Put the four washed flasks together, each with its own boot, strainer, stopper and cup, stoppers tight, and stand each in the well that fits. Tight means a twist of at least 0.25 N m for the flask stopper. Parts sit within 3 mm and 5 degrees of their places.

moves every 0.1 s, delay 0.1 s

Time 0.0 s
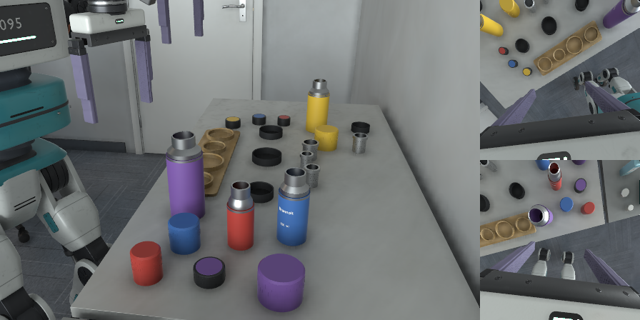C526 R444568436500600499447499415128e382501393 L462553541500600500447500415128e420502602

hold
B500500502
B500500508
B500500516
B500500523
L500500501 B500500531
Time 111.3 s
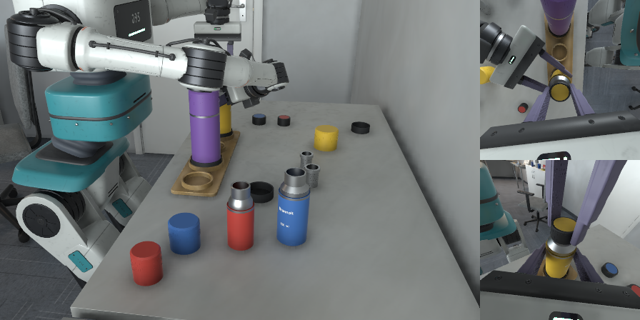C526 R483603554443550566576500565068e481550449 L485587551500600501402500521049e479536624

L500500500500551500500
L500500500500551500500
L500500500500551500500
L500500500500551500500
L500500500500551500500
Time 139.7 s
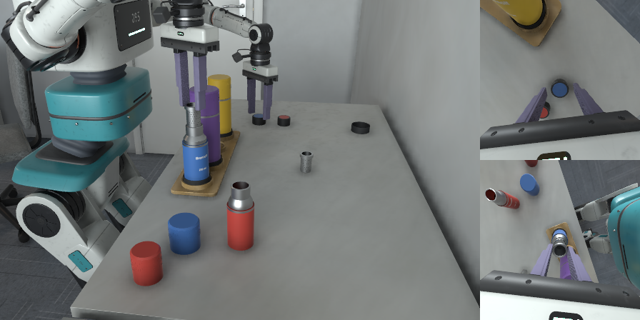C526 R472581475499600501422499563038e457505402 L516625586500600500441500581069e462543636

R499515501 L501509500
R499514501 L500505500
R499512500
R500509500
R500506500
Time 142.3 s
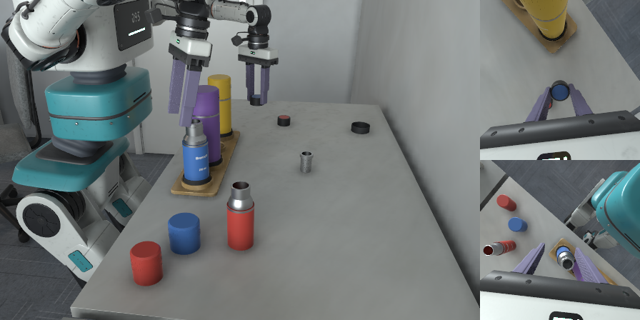C526 R463582463474596495474498596078e453505397 L513604577500600501422500563045e464539635

R479499490498539518500 L487453468500475500500
R482499496501539517500 L488453468500475501500
R488499501503540517500 L488456466500474501500
R493499505505540516500 L487460464500472501500
R500499507508539515500 L486466460500468501500
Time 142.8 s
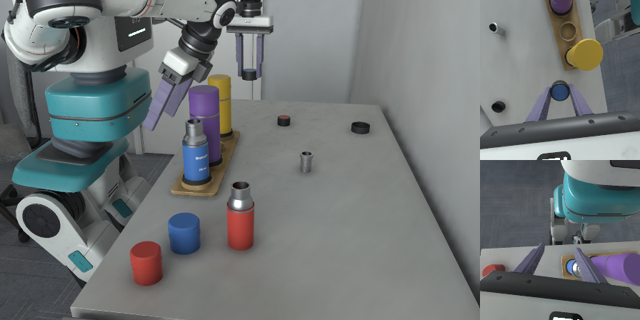C526 R455581461451583528548499588078e441514385 L506579559500600501402500519045e476531626

R507499509511539514500e465521476 L485472456500465501500e526477469
R514501509512538512500 L483481452500462500500
R519504507513536509500 L481488449499459500500
R522513504513533506500 L480493448499457500500
R523521502512530504500 L480494447499456500500
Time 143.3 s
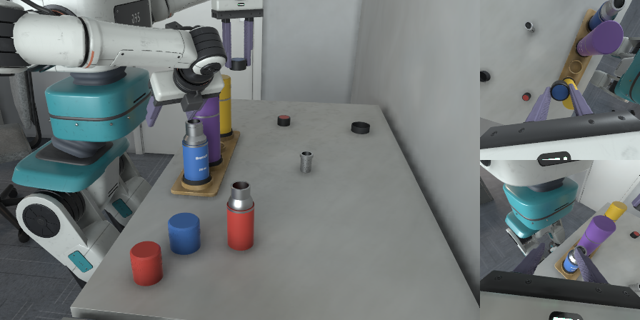C526 R464583465473562574593499536078e421527374 L497570533500600501414500448045e490519605

R522529500510525503500 L480494448499456500500e513474455
R519533499508519502500 L480494449499456500500
R514528498505513500500 L480495447499456500500
R509521497503509500500 L481497446499457500500
R505511498 L480499447499457500500
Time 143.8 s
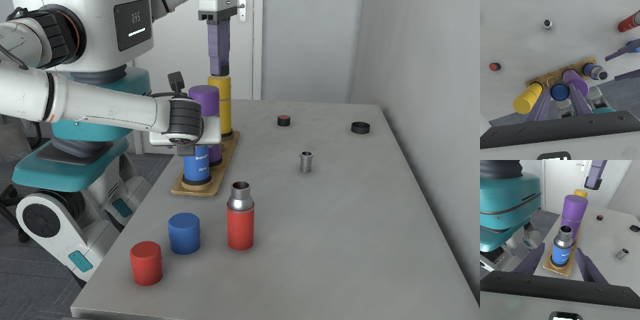C526 R473598464497550587600500503078e414536372 L485567505499600502479502402045e495505578

R502504499500502499500 L479502449499457500500e492479452
R501501500500501499500 L481509452498460499500
L484516456498464499500
L489524465499471500500
L492529474499479500500
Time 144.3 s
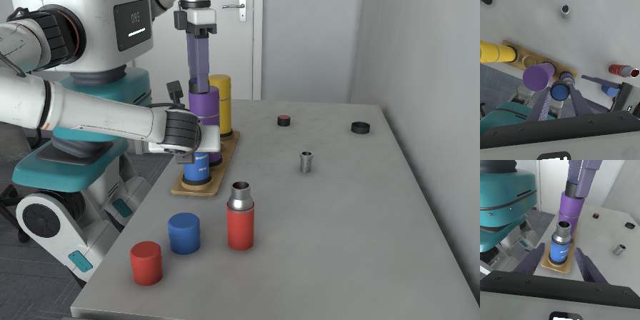C526 R473599464499549587600499501078e414536372 L475573481500600502547502412045e490499553

L495527483498487500500
L497521490498493500500
L498513495499497500500
L499505497500499500500
L500501499
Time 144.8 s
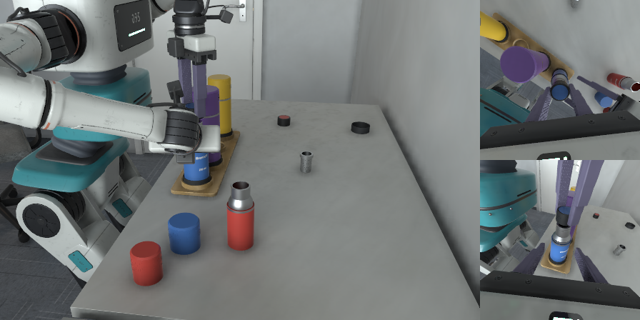C526 R473599464499549587600499501078e414536372 L473583475500600500559500419045e490502547

hold
hold
R500503506 L499504501
R500507512 L498507501499500499500
R500512520 L499509501
R500516526 L501509500
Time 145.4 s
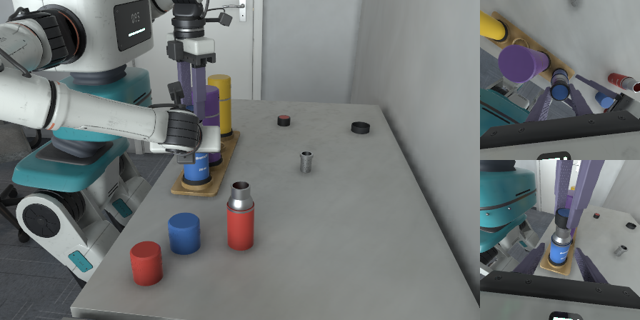C526 R474601468499549587600499501078e418536373 L473585476500600499558499419045e491503547

R501516526 L500509500
R501514521 L499508499
R500508513 L499506499
R500504506 L500505500
L500506500
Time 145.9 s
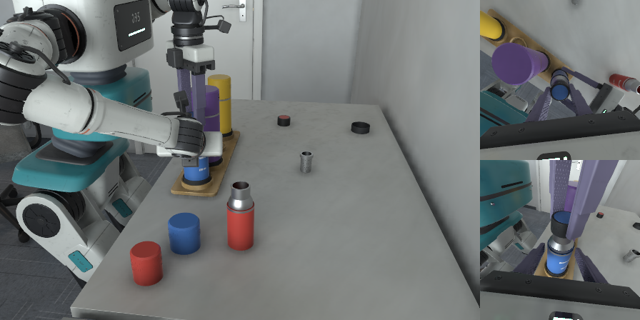C526 R474608479499549587600499502078e427538375 L473588476501600500559499419045e491504546

L500507500
R500499500
hold
hold
hold
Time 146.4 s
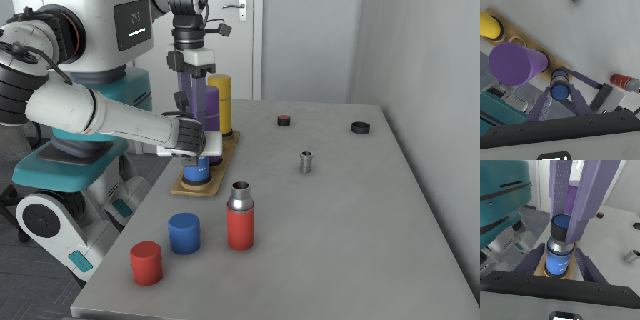C526 R474608479499549587600499501078e427538375 L473590476500600499559499419045e492505546

R500500500500500500460
R500500500500500500460
R500500500500500500460
hold
R500500500500500501460
R502500500500500500490
R501500500500500500490 L499501500500511500500e500500499
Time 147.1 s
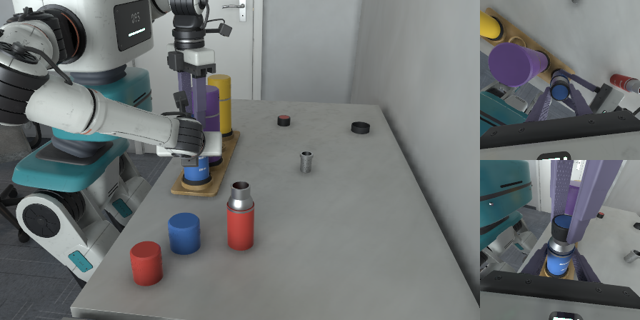C526 R473608479499549587600499502060e427538375 L473590476500600499559499419045e492505546

R501500499500500500490 L499501500500533500500
L499501500500548500500
L500501500500552500500e505513500
L500501500500553500500
L500501500500554500500
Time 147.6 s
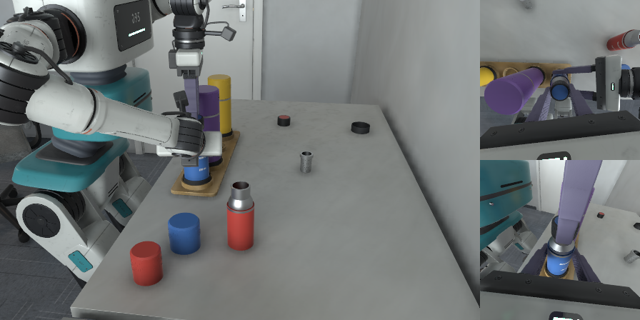C526 R473608479499550587600499502060e427538375 L473590476499600500482500402045e494511547

L500501500500553500500e504510500
L500501500500553499500
L500501500499554499500
L500501500499553500500
L500501500500553500500
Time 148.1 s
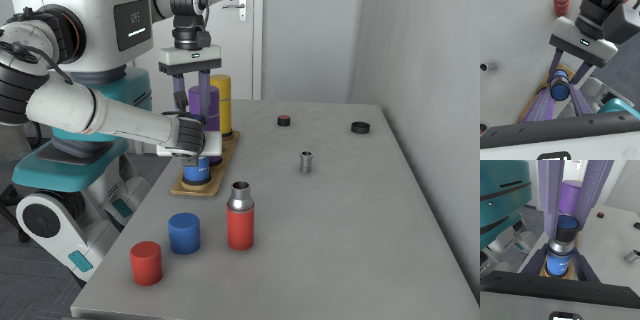C526 R473608479499550587600499502060e427538375 L474590475500600500407500462045e496517547

R501500499 L500501499500553500500e502507500
L500501499500552500500
L500501499499552500500
L500501499499553500500
L500501499499553500500e502508501
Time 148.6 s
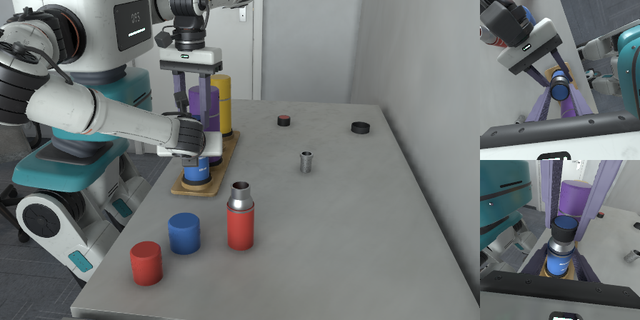C526 R474608479499550587600500502060e427538375 L473590475500600501418500557045e498522546

L500501499499553500500
L500501499499553500500
L500501499499553500500
L500501499499553500500e501506500
L499501499499553500500
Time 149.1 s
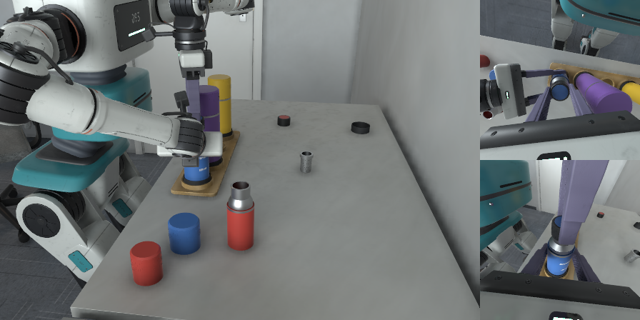C526 R474608479499549587600500502060e427538375 L473590475501600501503499600045e498526546

L499501499499552500500
L499501499499552501500e501505501
L499501499500553501500
L499501499500553501500
L499501499499553501500
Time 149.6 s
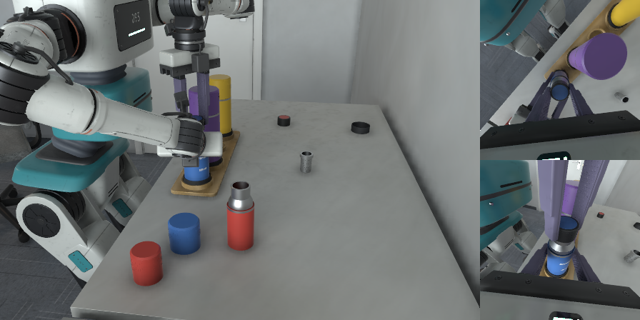C526 R474608479499549587600500502060e427538375 L473590475501600500585499552045e498529545

L499501499499553501500
L499501499500553501500e500503499
L498501499500541501500
L498501500499520501500
L499501500
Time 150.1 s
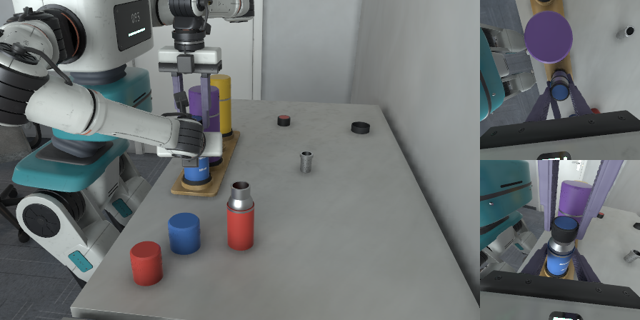C526 R473608479499549587600499502060e427538375 L473591475501600500597499478045e499531545

L499500499500500501500
hold
hold
L499501500499500501515
hold
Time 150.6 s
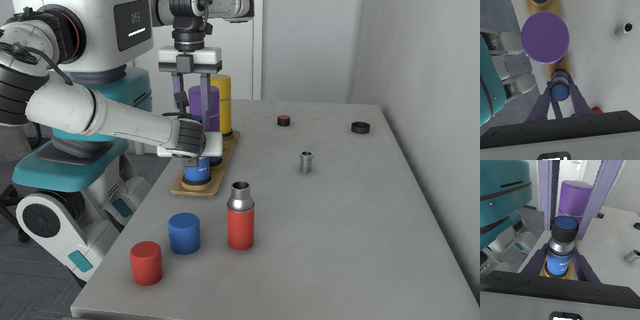C526 R474608479499549587600500502060e427538375 L473591475501600500597499477045e499531545

L499501499500499501500
hold
L499500500
hold
L500499500500488500500
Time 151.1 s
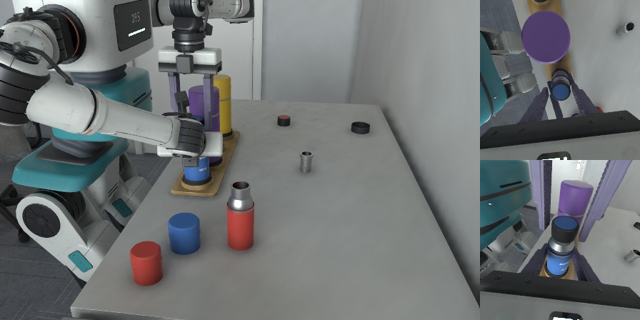C526 R474608479499549587600500502060e427538375 L472591475500600500597500478060e499531545

L500499499500467500500
L501499499500452500500
L501499500500447500500e500494502
L501499500500447500500
L500500500500447500500
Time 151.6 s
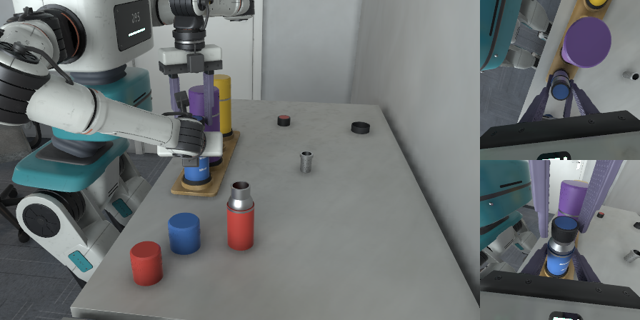C526 R474608479499549587600500502060e427538375 L473590475500600500582500557060e498529545

L500500501500447500500e499493500
L500500501500447500500
L501500500500447500500
L501500500500447500500
L500499500500447500500e499492501
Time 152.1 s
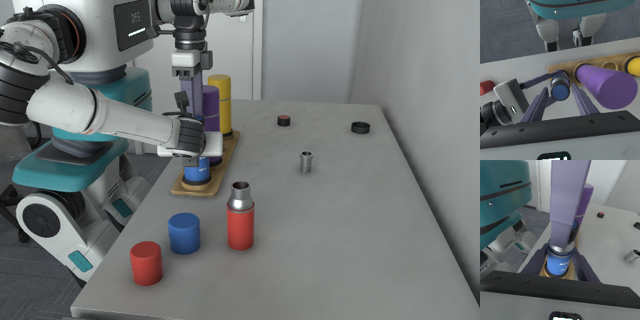C526 R474608479498549587600500502060e427538375 L473590475500600500497500600060e498526546

L500499500500447500500
L500500500500447500500e498490500
L500501501500447500500
L500500501500448500500
L500500500500448501500
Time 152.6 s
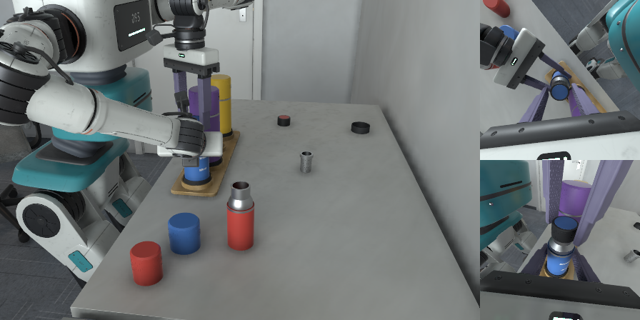C526 R474608479499549587600500502060e427538375 L473590475500600500414500551060e498521546

L500500500500447500500e498490501
L500500500500447500500
L499500500500447500500
L500500500500447501500e497489500
L500500500500447501500
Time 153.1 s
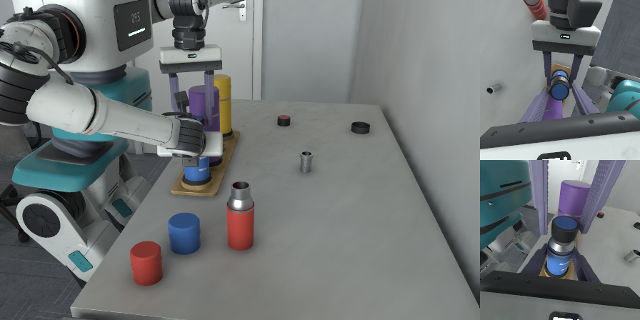C526 R474608479499549587600500502060e427538375 L474590475500600500410500456060e496516547

L500500500500447500500
L499500500500447500500
L500500500500447500500e495487500
L500500500500447500500
L500500499500447500500
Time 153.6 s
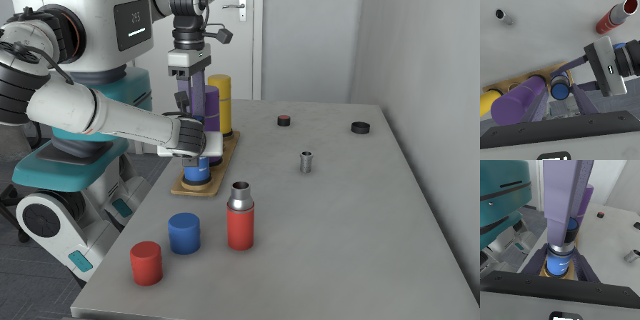C526 R474608479499549587600500502060e427538375 L473590476500600500489500401060e494510546

L500500500499447500500e494486500
L500500500499448500500
L500499500500448500500
L500500500500447501500e492485498
L500500500500459500500
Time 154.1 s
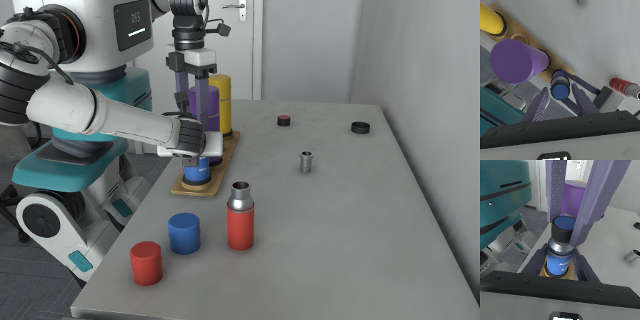C526 R474608479499549587600500502060e427538375 L473590476500600500578500437060e490502546

L500500500500480500500
hold
hold
hold
L500500500500501500460
L500500500500500500460
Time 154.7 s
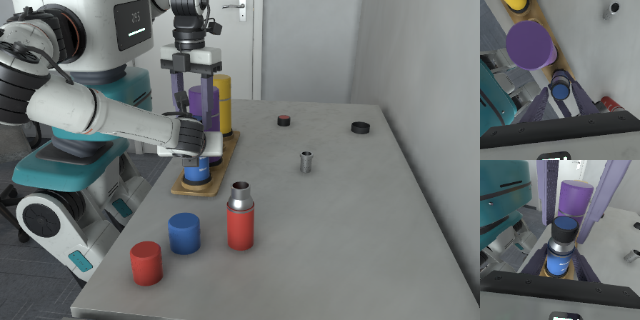C526 R474608479499549587600500502060e427538375 L473590476500600500588500452060e489501545

L500500500500500500460
L500500500500500500460
L499500500500500500490
L499500500500500500490
L500500500500512500490
L500500500500533500500
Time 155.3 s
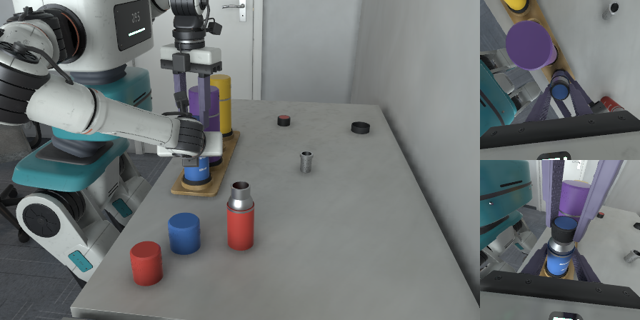C526 R474608479499549587600499502060e427538375 L473590476500600500587500450046e490502545

L500500500500548500500
L499500500500553500500e507514502
L499500500500553500500
L500500500500553500500
L500500500500553501500e506513501
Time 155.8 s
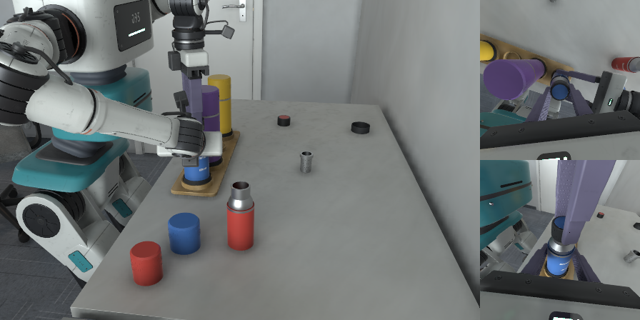C526 R474608479499549587600499502060e427538375 L473590476500600500514500401046e494510546

L500500499500553501500
L499500499500553500500
L499500499500553500500e504510501
L499500500499553501500
L499501499499553501500
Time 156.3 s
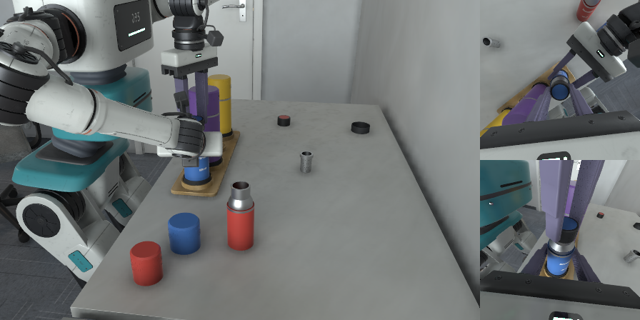C526 R474608479499549587600499502060e427538375 L474590475500600501424501435046e496516546

L499501499500553501500e503510501
L499501499500553501500
L499501499500553501500
L499501500500553501500
L499501500500553501500e502507501
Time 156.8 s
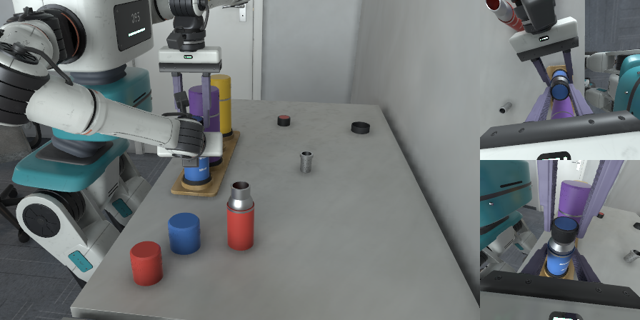C526 R474608479499549587600500502060e427538375 L474590475500600501404500528046e497522546

L499501500500553501500
L499501500500553501500
L499501500500553501500
L499501500500553501500e501506500
L499501500500553500500
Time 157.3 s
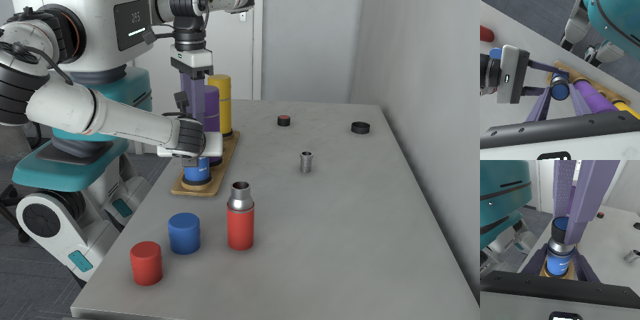C526 R474608479499549587600500502060e427538375 L473591475501600500472500596046e498525546

L499501501500553500500
L499501501500553500500
L499501500500553501500e501505501
L499501500501553500500
L499501500500553500500
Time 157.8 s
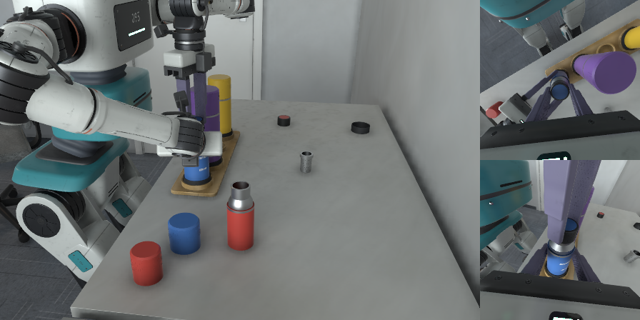C526 R474608479499550587600499502060e427538375 L473591475501600500565500576046e498528546

L499501500500553500500
L499501500500553501500
L499501500500553500500e500504499
L499501500500541500500
L499501500500520500500
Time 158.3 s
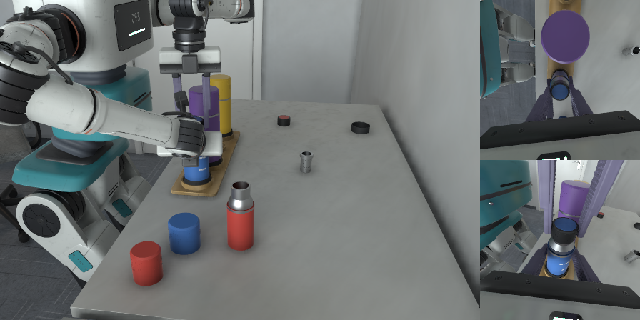C526 R473608479499550587600499502060e427538375 L473591475501600500599499488046e499531545

hold
hold
L500501500500500501514
hold
L499501500500499500500
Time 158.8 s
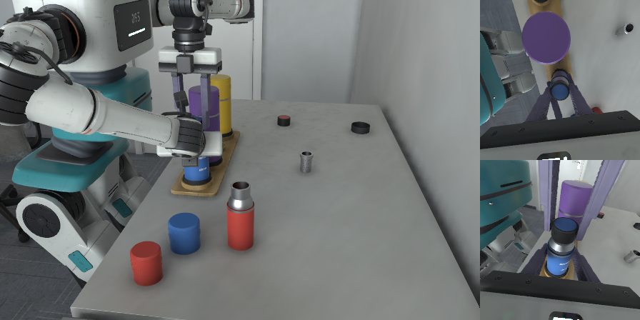C526 R474608479499549587600500502060e427538375 L473591475500600500598500478046e499531545

hold
hold
hold
L501500500500496500500
L501500500500477500500
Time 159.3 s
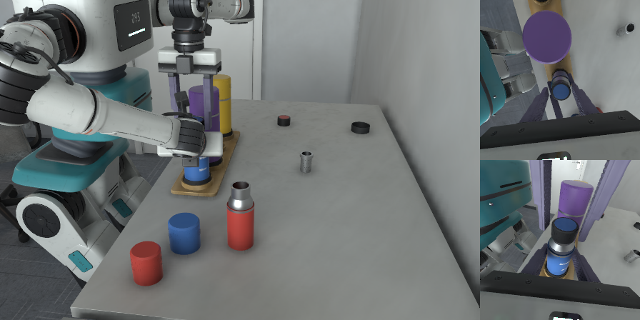C526 R474608479498549587600500502060e427538375 L472591475500600500598500479060e499531545

L501500500500457500500e500494502
L500500500500447500500
L500499500500445500500
L500499500500446500500
L500500500500446500500e500494502
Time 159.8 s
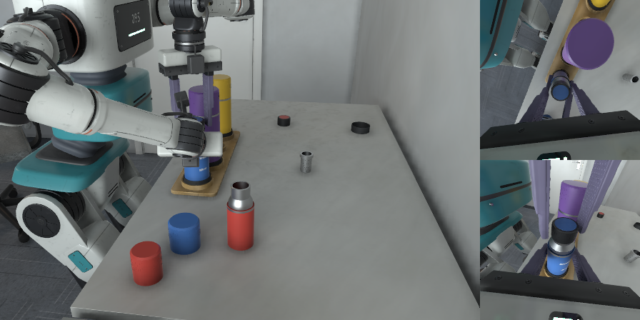C526 R474608479499549587600500502060e427538375 L472591475500600500580500560060e498529545

L500500500500446500500
L500500500500446500500
L500500500500445500500e499492501
L500500500500449500500
L500500500500469500500
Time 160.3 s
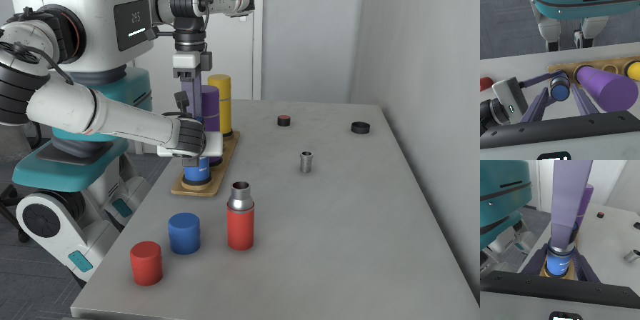C526 R474608479498549587600500502060e427538375 L473591475500600500491500600060e498525546

L500500500500489500500
L500500500
hold
L500500500500500500460
L500500500500500500460
L500500500500500500460
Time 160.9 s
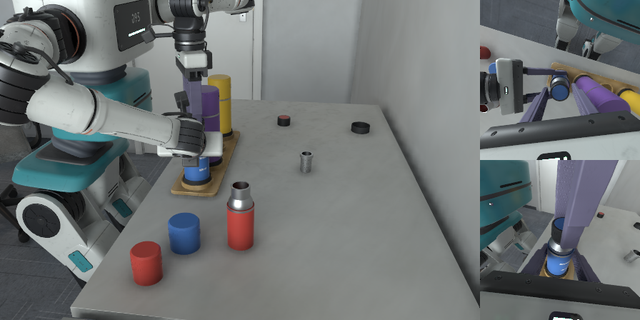C526 R474608479499549587600500502060e427538375 L473591475500600500473500596060e498525546

hold
L500500500500500500460
L500500500500500500490
L500500500500504500490
L500501500500523500490
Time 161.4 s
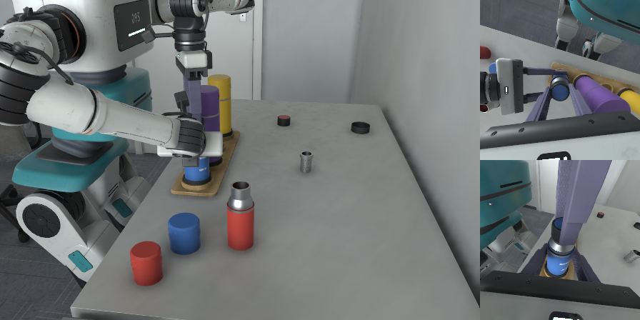C526 R474608479499549587600500502060e427538375 L473591475500600500475500597046e498525546

L500501500500544500500
L500501500500554500500
L500501500500553500500e501504501
L500501500500540500500
L500501500500527500500
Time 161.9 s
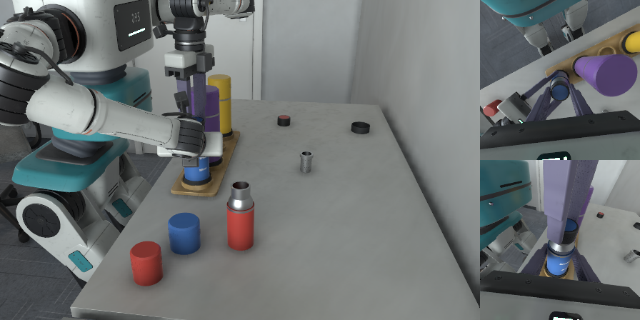C526 R474608479499549587600500502060e427538375 L473591475500600500556500583046e498528546

L500500500500521500500
L500500500500520500500
L500500499500520500500
L500501499500520500500
L500501499499516500500
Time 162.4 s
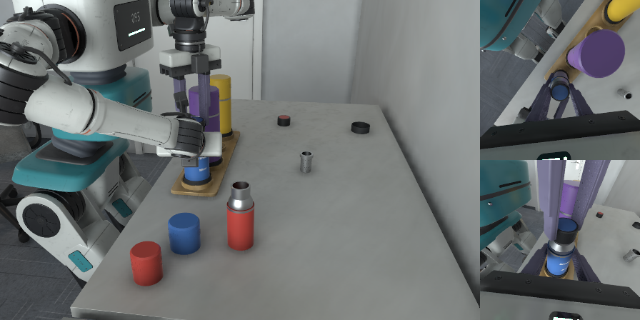C526 R474608479500549587600500500060e426538375 L473591475500600500582499557046e499529545

R500500500500500500500 L500500500500495500500
hold
hold
hold
hold
R500500500500501500523 L500500500500499500517
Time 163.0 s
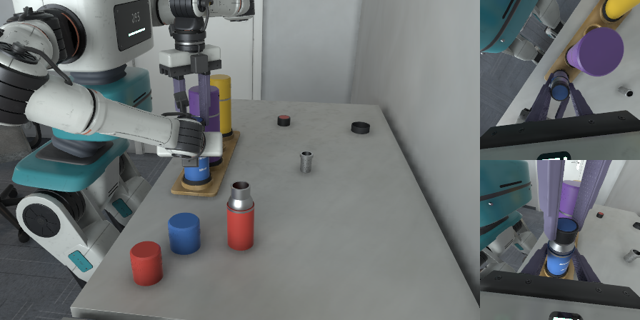C526 R474608479499549587600500501060e427538375 L473591475500600500580500560046e499530546

hold
hold
hold
hold
hold
R500499498 L500498500
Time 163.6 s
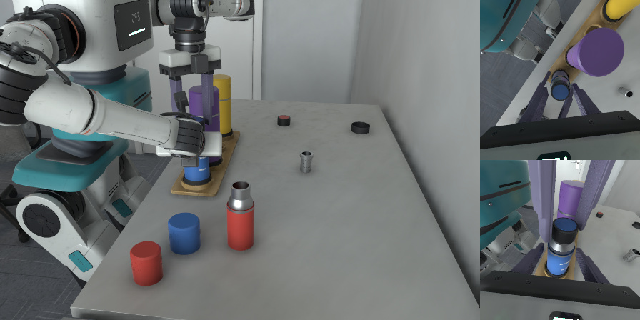C526 R474608479500549587600500501083e426538375 L473591475500600500580500561063e499530546

R500497494 L500494500
R500494487499499500500 L501486500
R497489477498497500500e483498496 L502474502500498500500
R493488468495493499500e478498495 L503465505500494500500
R487491460489486498500 L507461512500487500500
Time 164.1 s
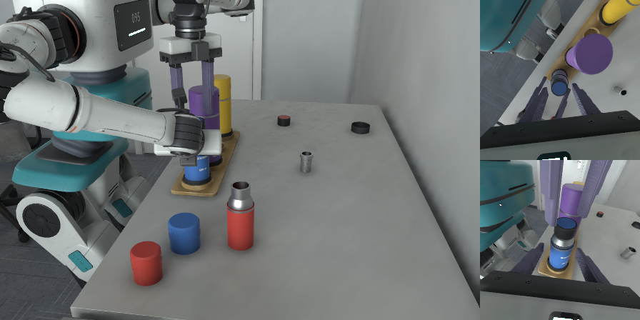C526 R472604469496553585600499506083e419537373 L473580476500600500577500564063e498524546

R482496456484478497500 L513464519501480500500e498468522
R479502453479470495500 L518473528501471500500e498467532
R480507450476465491500 L521484534500464500500e500480539
R487509448475463487500 L523494539500461500500e502493543
R496509447477463484500 L524503541501459500500e502500545
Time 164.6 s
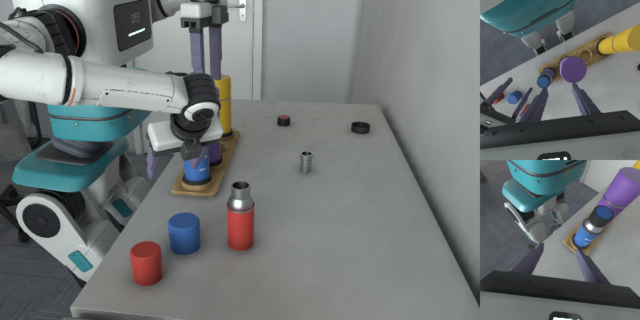C526 R462605443469582548582498557083e421531374 L483568492501600500531500595063e498513565

R506508448479462480500 L524512541501458500500e500503545
R514507452482462478500 L524520540501458500500e498507544
R519506460486465478500 L524526539500459500500e496511542
R520505469490470480500 L524530537500461500500e495514539
R517504479493477484500 L522532533501464500500e495514533
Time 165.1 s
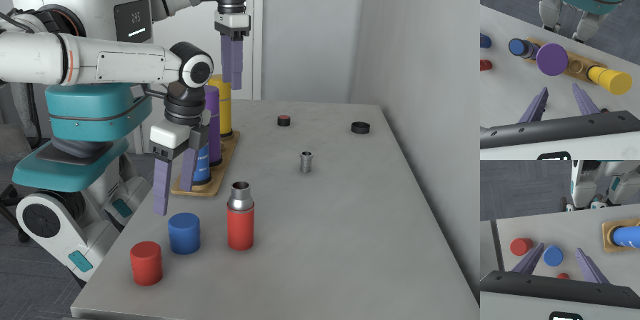C526 R469609420489599505530498595083e417529373 L497579513500600500455500589063e497517589

R512504488496484489500 L518530528501469500500
R507503494499492494500 L513523522501476500500
R503501497500497497500 L509515515500484499500
R501500499 L505507508500492499500
L502503503500497500500
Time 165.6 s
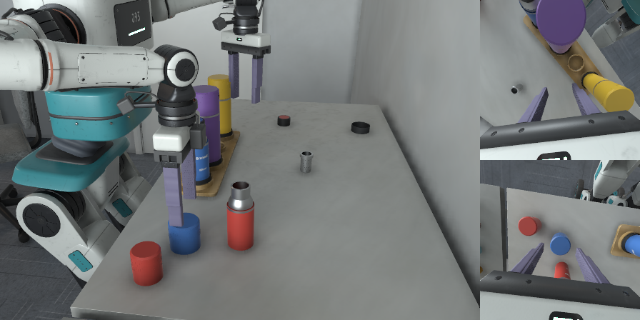C526 R473610416500600501515499599083e412531372 L504590523500600500424500564063e495523599

hold
hold
hold
R499505500
R498511500
R498519500
